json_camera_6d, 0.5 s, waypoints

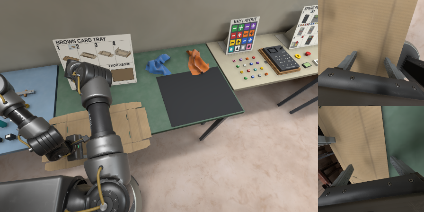R -334 16 865, 8 84 53, -23 -50 83, 108. L -371 213 778, 16 24 96, 24 93 -27, 80. Base. Camera 1606, 4 -48 -88
{"right": {"position": [-0.334, 0.016, 0.865], "rotation": [-0.968, 0.195, -0.155, -0.234, -0.502, 0.833], "gripper": 0.108}, "left": {"position": [-0.371, 0.213, 0.778], "rotation": [0.959, -0.269, -0.093, 0.236, 0.934, -0.269], "gripper": 0.080}, "base": [0.000, 0.000, 0.000]}

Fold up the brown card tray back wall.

{"right": {"position": [-0.334, 0.016, 0.866], "rotation": [-0.968, 0.195, -0.154, -0.234, -0.503, 0.832], "gripper": 0.108}, "left": {"position": [-0.371, 0.216, 0.784], "rotation": [0.959, -0.268, -0.092, 0.236, 0.934, -0.269], "gripper": 0.080}, "base": [0.000, 0.000, 0.000]}
